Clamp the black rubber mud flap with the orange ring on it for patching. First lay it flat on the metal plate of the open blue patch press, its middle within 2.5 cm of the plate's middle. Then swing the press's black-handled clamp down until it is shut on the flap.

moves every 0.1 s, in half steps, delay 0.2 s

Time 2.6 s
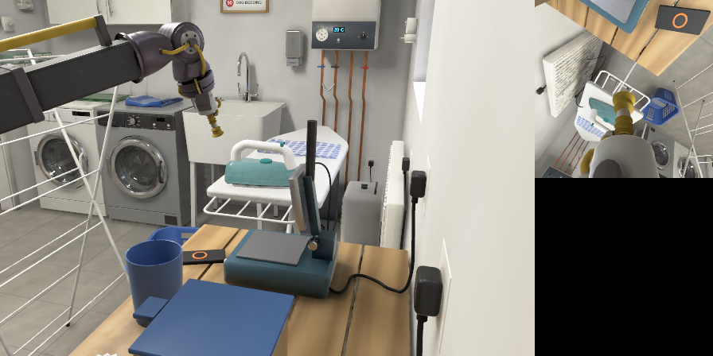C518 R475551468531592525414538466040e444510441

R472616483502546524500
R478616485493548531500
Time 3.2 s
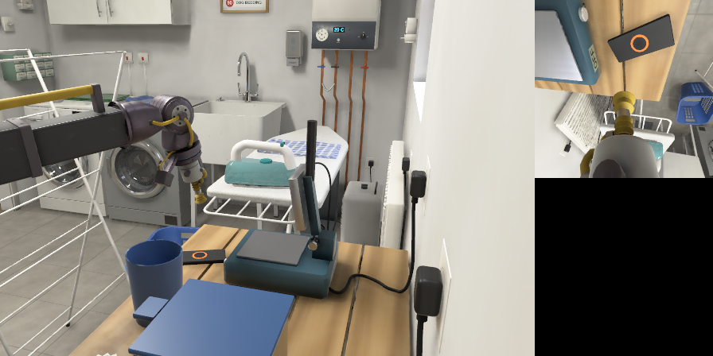C518 R467585462521597513403519512040e438538439

R491556495488524515500
R495536496492516510500
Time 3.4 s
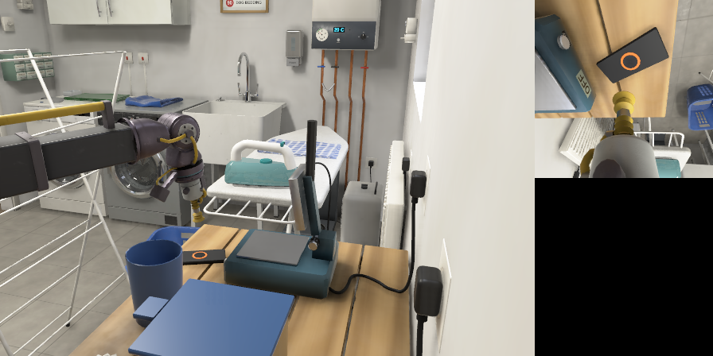C518 R466594462514599507404512524040e440545442

hold
hold
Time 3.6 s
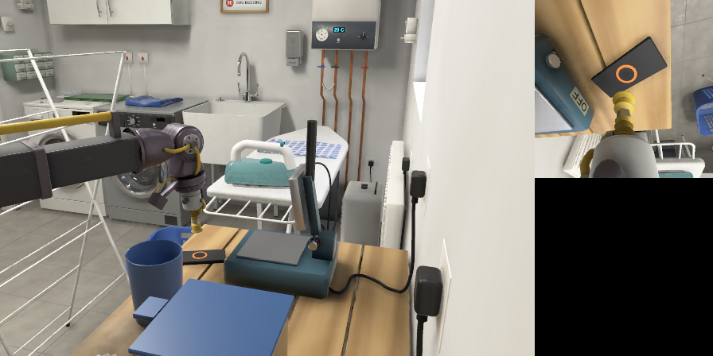C518 R465599461510600502405509531040e441550443

hold
hold
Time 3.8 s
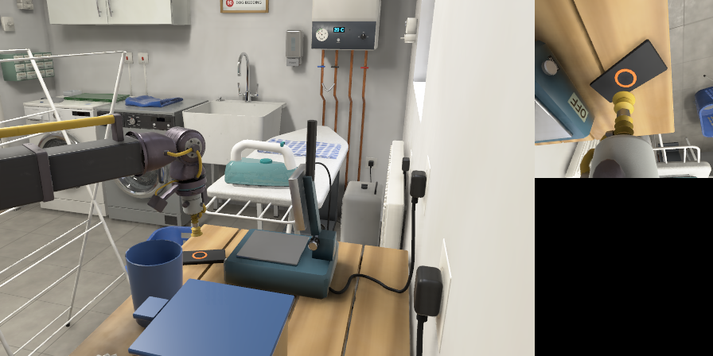C518 R465600461509600501406508533040e442552444

R500514500
R502530501500500500460
R503550503
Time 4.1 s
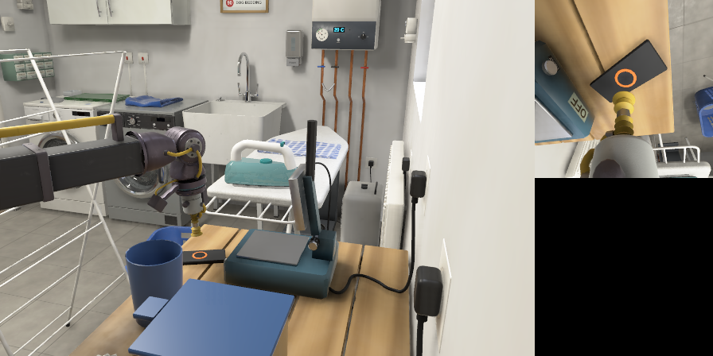C518 R465600461509600501406508533040e442552444

R503558503
R501550503
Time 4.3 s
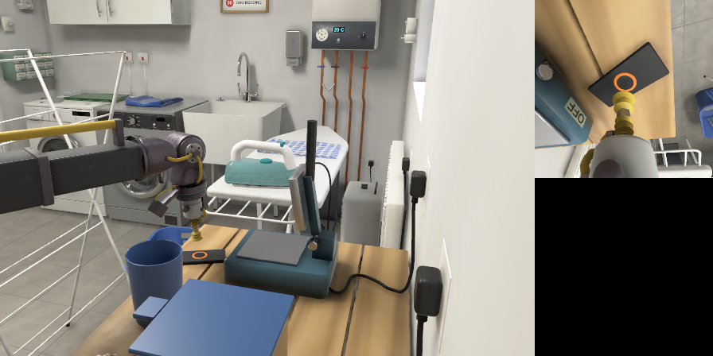C518 R465604461508600501406508533040e442554444

R502536501
R502522501
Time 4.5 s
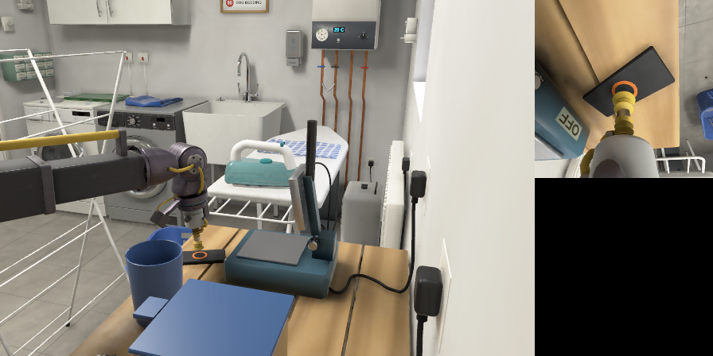C518 R465610461508600501406508533000e442559444

R501514498
R500510500
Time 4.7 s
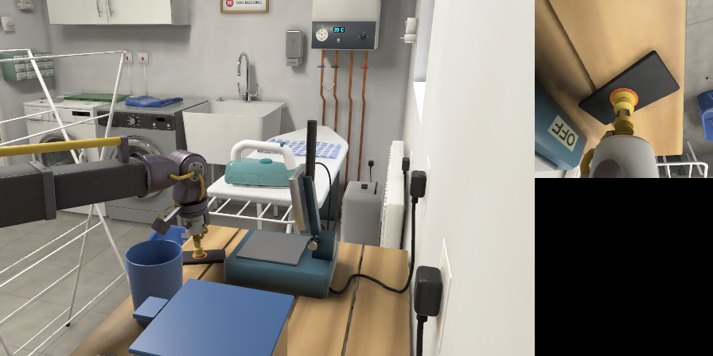C518 R465613462509600501406508533000e442562445

R500506500
R500494500
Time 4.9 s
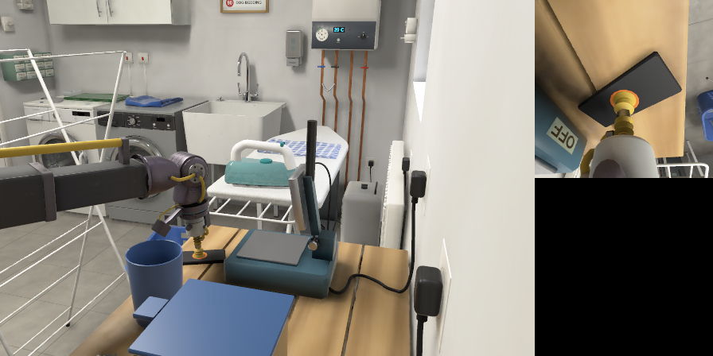C518 R465613462508600501406508533000e443563445

R498474499
R498442499
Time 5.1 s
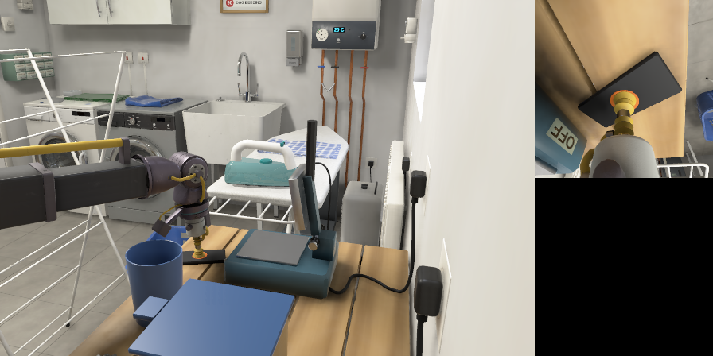C518 R465613462508600501406507533000e443563445

R498418499
R500422500
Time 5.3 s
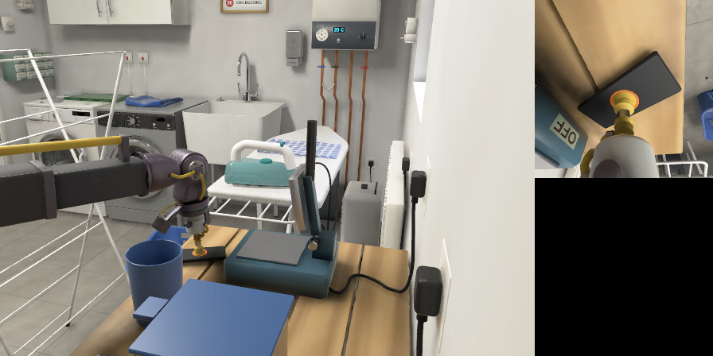C518 R465610462508600501406508533000e443562445

R500446500
R500472500
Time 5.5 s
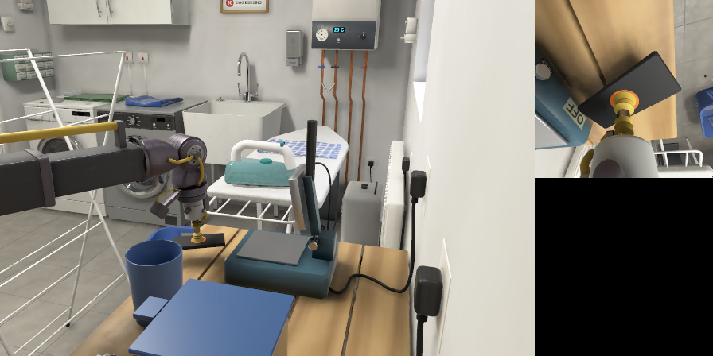C518 R465602462509600501406508533000e442555444

hold
hold
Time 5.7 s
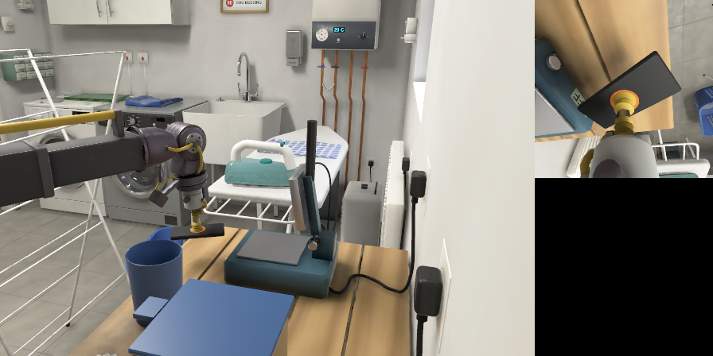C518 R465597462508600501406508533000e442550444

hold
R517480496507508494500
R536460490513514488500
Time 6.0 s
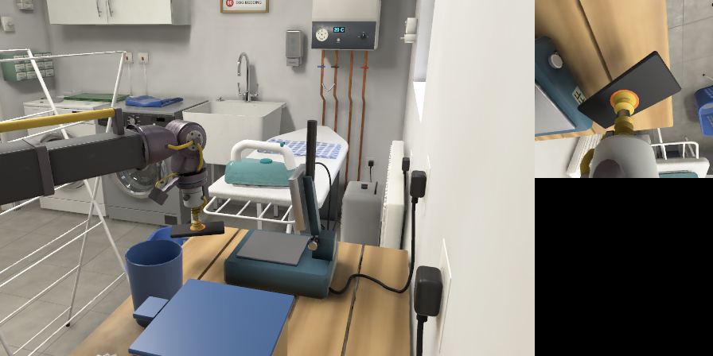C518 R465597462508600501406508533000e442549444

R562452482520522482500
R581460477522528481500
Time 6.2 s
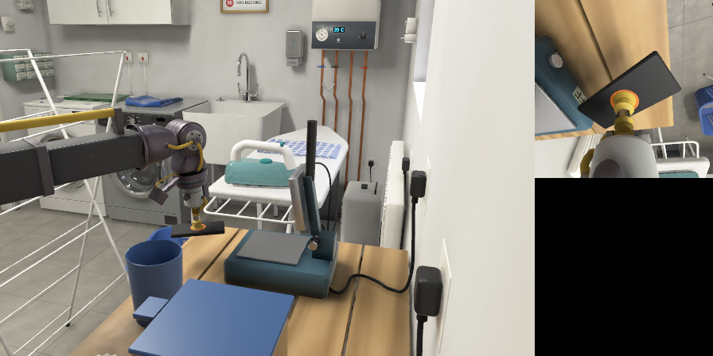C518 R466596461510600502406508534000e443548444

R598482472515530488500
R605504471504532501500
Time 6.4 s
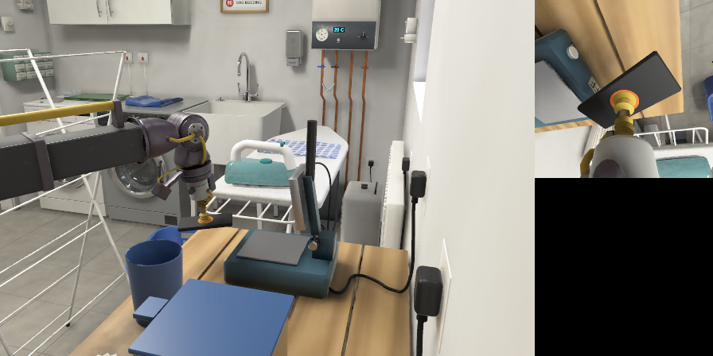C518 R471591460515599507410511541000e445544440

R607526471491532514500
R602538472484530520500
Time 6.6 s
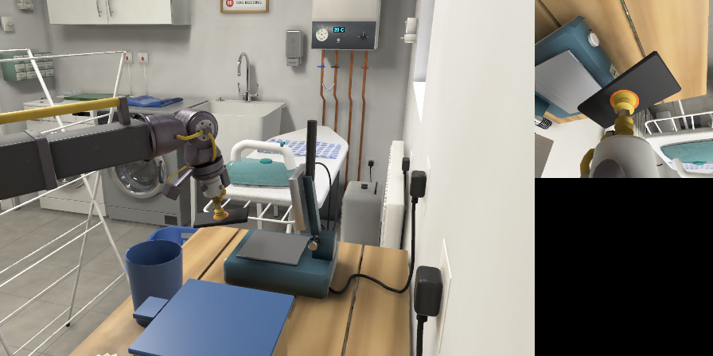C518 R480588457521597512415512551000e450543436

R577542477485522518500
R553542483489516513500
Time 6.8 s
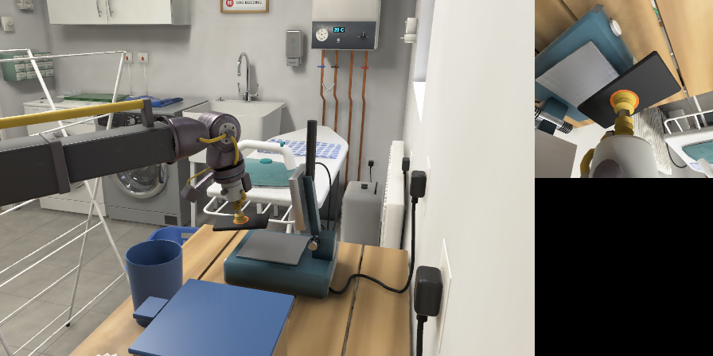C518 R491591454518598508420510560000e461544436

R526532493493510508500
R514522497496506505530
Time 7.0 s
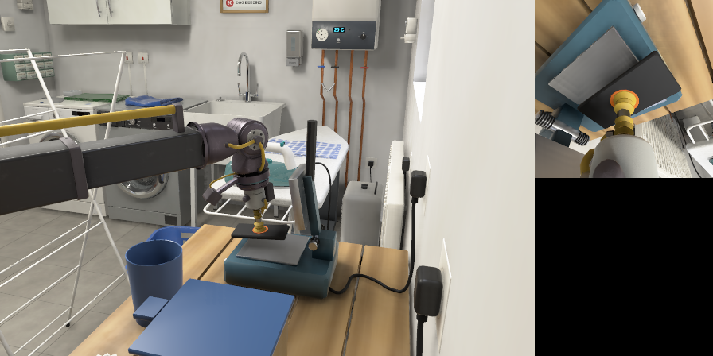C518 R499595452512599501425508566000e473547437

R507512498
hold
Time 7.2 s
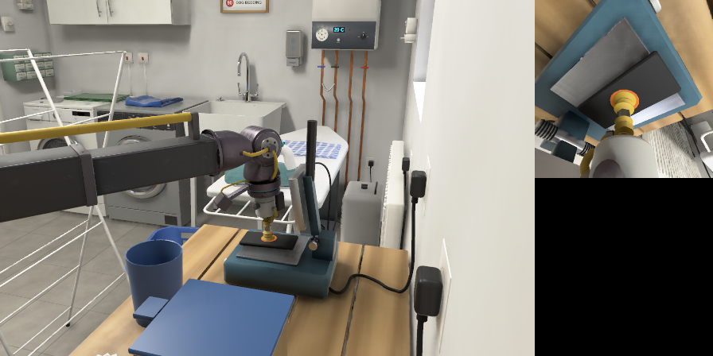C518 R503598451509600498427508568000e477550438

hold
hold
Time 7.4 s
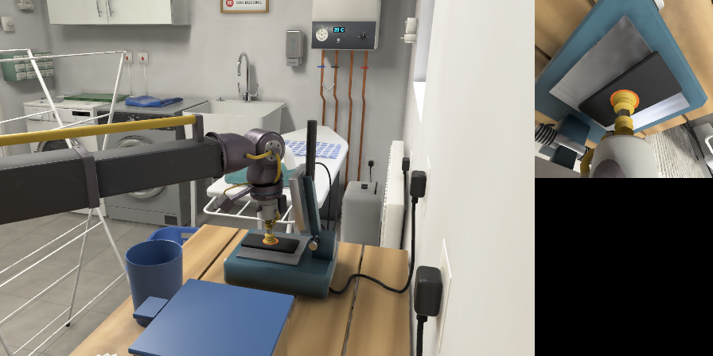C518 R503599451508600497428507569000e478551438

hold
R500502500
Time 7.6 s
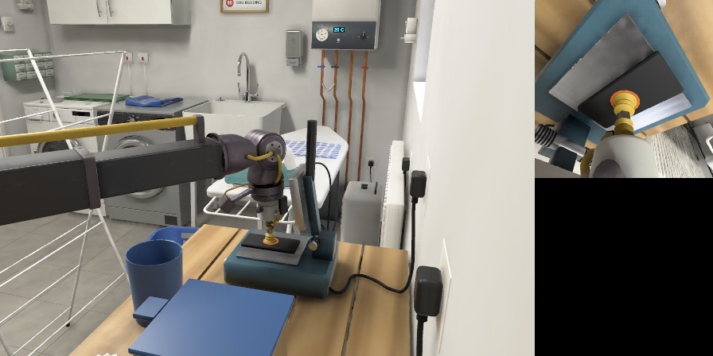C518 R503600451508600497428507569040e478551438

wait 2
R496482500501500498500
R493460502503500497500
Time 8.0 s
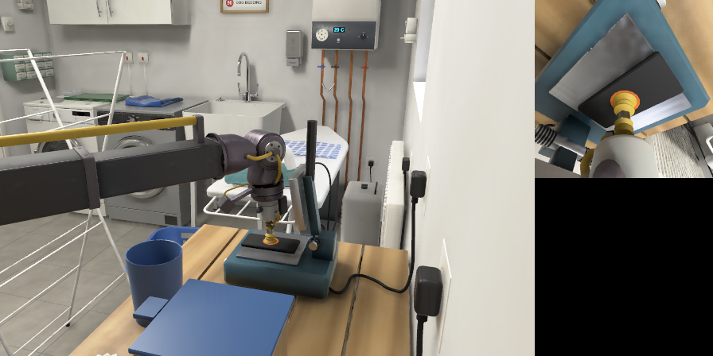C518 R503600451508600497428508569040e478551438

R489426502507500492500
R489402502512500485500
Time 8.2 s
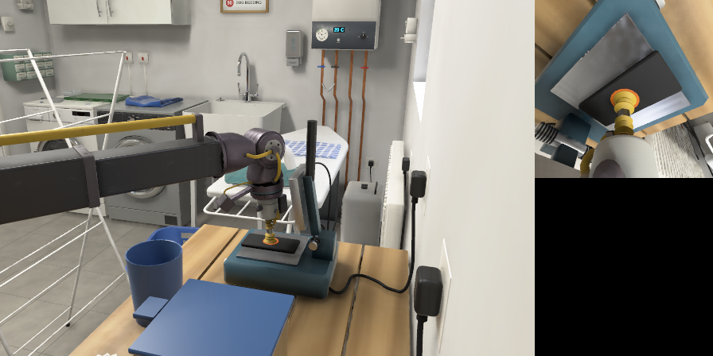C518 R503598451509600498428508569040e478551438

R491388501517500477500
R496386500521502472500
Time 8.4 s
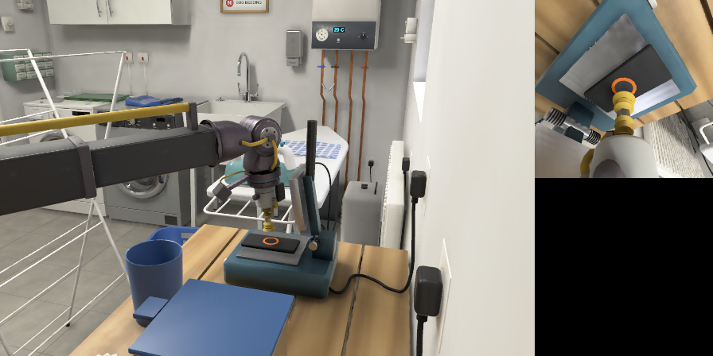C518 R502590451512599500428508569040e476545437

R501386498522502470500
R508388496522502470500
